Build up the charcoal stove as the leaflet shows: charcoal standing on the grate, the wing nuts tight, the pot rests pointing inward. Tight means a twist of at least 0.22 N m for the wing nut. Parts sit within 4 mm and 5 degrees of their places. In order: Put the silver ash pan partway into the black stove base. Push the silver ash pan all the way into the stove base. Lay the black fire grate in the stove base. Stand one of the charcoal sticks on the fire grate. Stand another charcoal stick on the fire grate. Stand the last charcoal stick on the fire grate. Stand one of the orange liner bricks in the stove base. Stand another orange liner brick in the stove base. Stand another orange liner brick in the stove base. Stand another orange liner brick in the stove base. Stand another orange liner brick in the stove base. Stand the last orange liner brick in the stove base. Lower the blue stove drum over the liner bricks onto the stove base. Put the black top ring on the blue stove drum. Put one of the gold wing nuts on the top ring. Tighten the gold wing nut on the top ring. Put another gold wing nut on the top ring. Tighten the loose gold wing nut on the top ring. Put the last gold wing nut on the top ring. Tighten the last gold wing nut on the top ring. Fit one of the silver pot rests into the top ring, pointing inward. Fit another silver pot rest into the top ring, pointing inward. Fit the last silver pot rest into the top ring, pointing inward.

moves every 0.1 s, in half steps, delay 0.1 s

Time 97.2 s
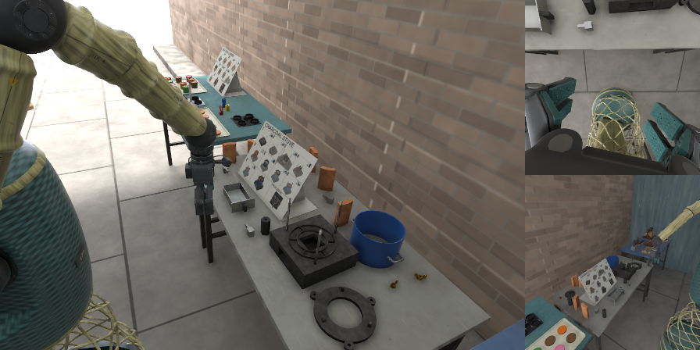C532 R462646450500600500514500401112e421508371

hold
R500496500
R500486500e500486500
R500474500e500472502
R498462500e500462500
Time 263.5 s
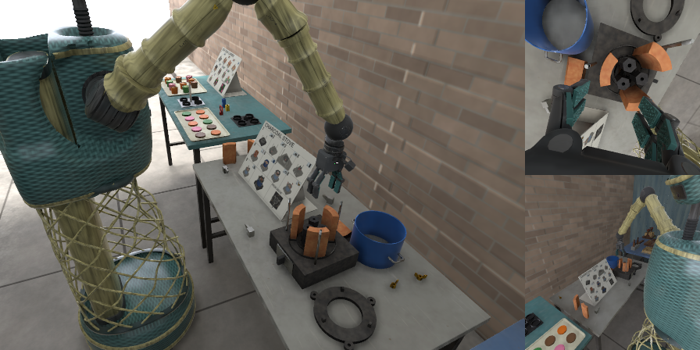C532 R560653482493600496413492452081e490498467

R575554581498498504500
R565572569498498504500
R553592557e557596543
R539596541500500500500e550592533
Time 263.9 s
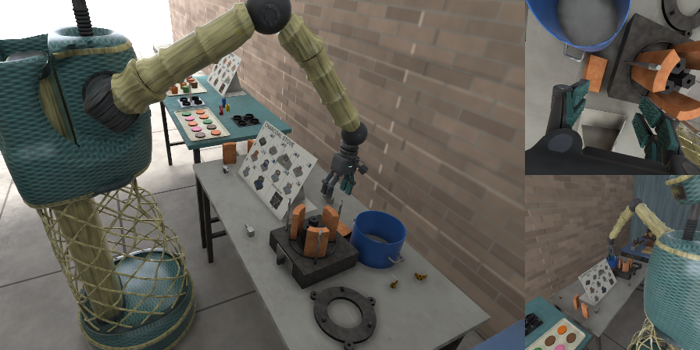C532 R576671500488599493413486452081e507522484

R528590528500500500500e540582529
R520576522e530570522
R514560516500500498500e522556514
R506540508
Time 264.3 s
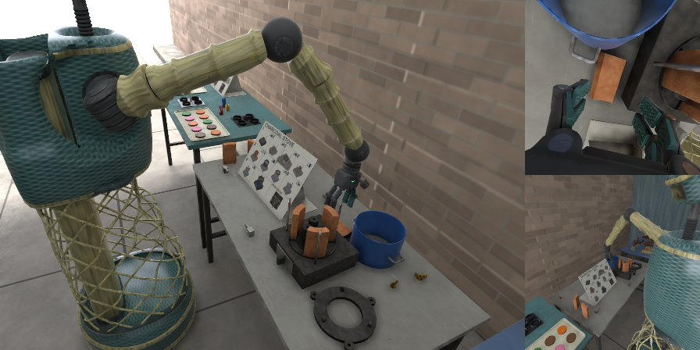C532 R581687504487599493414485452081e513535489

R502524502
R500512502
R500504502
R500500500500500500500
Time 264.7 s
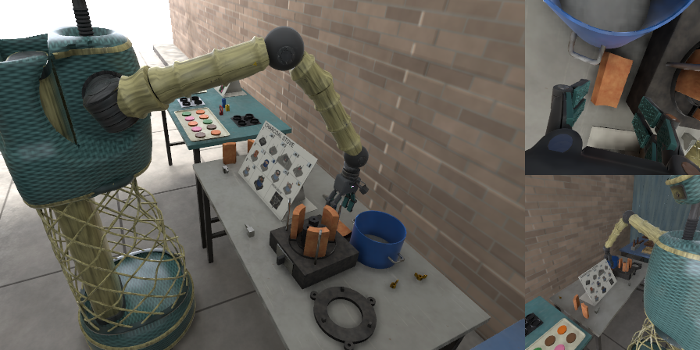C532 R582692505488599493414486452081e516541490

R500498500
hold
hold
R498518498498500502500
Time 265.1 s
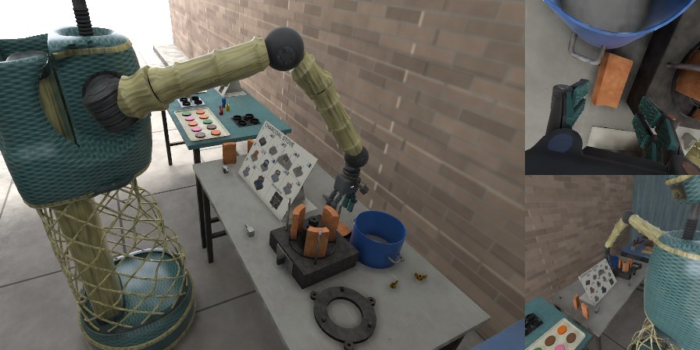C532 R582692505487599493414486452081e516541490

R496538496498500506500
R498550498
R500552498
R498546502
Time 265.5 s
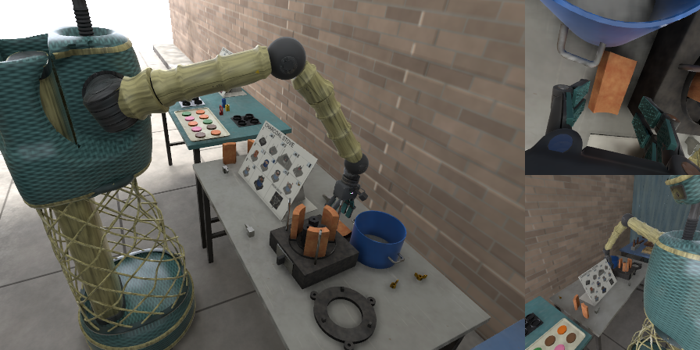C532 R582700505485598492414483452081e518548491

R498540504
R500530502
R498522500
R498518500
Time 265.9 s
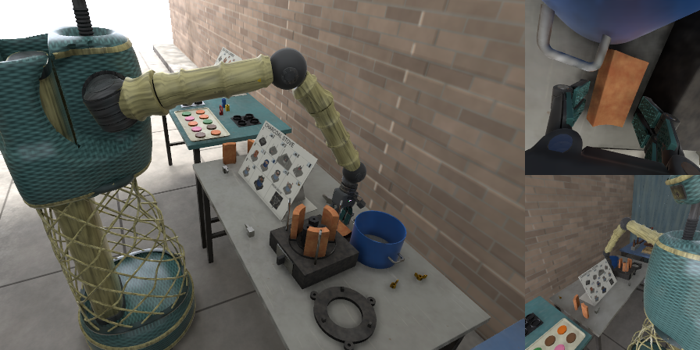C532 R582708505485598492414483452081e519556493

R498514500
R500506502
hold
hold
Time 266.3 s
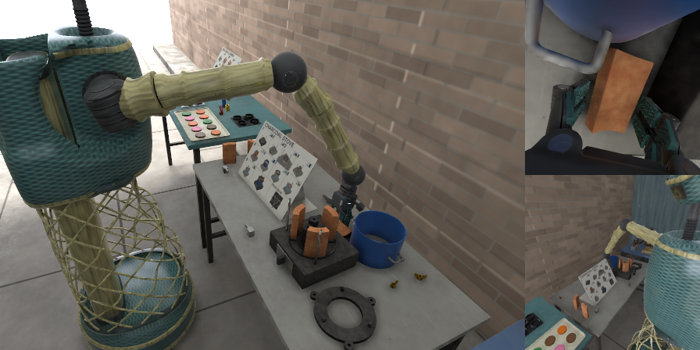C532 R582711505485599492414483452081e520558493

R498500500500500500481
hold
hold
hold
